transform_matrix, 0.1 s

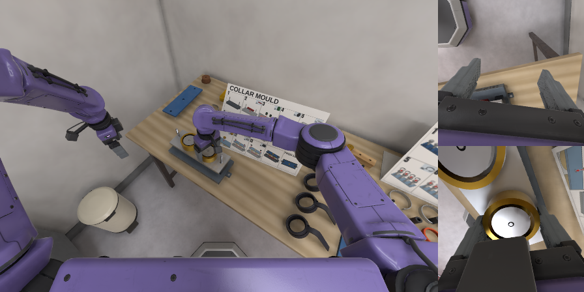R 523 46 900, 0 0 -100, 64 -77 0, 82. L 500 380 981, 1 0 -100, 85 52 0, 92. Base. Head 0 55. Camera 123 0 1514, 57 0 -82, 0 -100 0
right matrix: 0.770 0.638 0.003 0.523 0.638 -0.770 0.000 0.046 0.002 0.002 -1.000 0.900; gripper: 0.082
left matrix: -0.520 0.854 0.007 0.500 0.854 0.520 -0.003 0.380 -0.006 0.004 -1.000 0.981; gripper: 0.092
base: 0.000 0.000 0.000
head: 0.000 0.959

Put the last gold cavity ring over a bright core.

right matrix: 0.771 0.637 0.004 0.523 0.637 -0.771 0.000 0.046 0.003 0.002 -1.000 0.898; gripper: 0.093
